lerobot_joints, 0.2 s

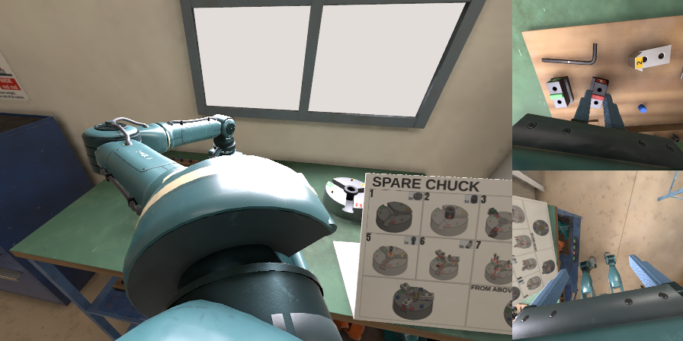R joints 107 18 -73 76 -79 115 -117, 475 -74 332, 0 0 -100, 0 -100 0, 110. L joints 91 134 -101 91 90 -80 -173, 52 683 50, 0 0 -100, -77 64 0, 22. Torso joints 363. Base. Head 80 34. Camera 45 87 490, 15 82 -56, 98 -18 0
{"right_j1.pos": 106.7, "right_j2.pos": 18.0, "right_j3.pos": -72.7, "right_j4.pos": 76.5, "right_j5.pos": -78.7, "right_j6.pos": 115.0, "right_j7.pos": -116.5, "right_grip.pos": 100, "left_j1.pos": 90.8, "left_j2.pos": 133.8, "left_j3.pos": -100.7, "left_j4.pos": 90.5, "left_j5.pos": 89.5, "left_j6.pos": -79.7, "left_j7.pos": -173.0, "left_grip.pos": 20, "t1.pos": 362.9, "forward.pos": 0.0, "left.pos": 0.0, "turn_left.pos": 0.0, "pan.pos": 79.7, "tilt.pos": 33.8}

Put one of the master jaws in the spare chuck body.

{"right_j1.pos": 106.7, "right_j2.pos": 18.0, "right_j3.pos": -72.6, "right_j4.pos": 76.5, "right_j5.pos": -78.6, "right_j6.pos": 115.0, "right_j7.pos": -116.5, "right_grip.pos": 100, "left_j1.pos": 90.7, "left_j2.pos": 133.9, "left_j3.pos": -100.5, "left_j4.pos": 90.6, "left_j5.pos": 89.6, "left_j6.pos": -79.8, "left_j7.pos": -173.0, "left_grip.pos": 12, "t1.pos": 362.9, "forward.pos": 0.0, "left.pos": 0.0, "turn_left.pos": 0.0, "pan.pos": 79.6, "tilt.pos": 33.8}
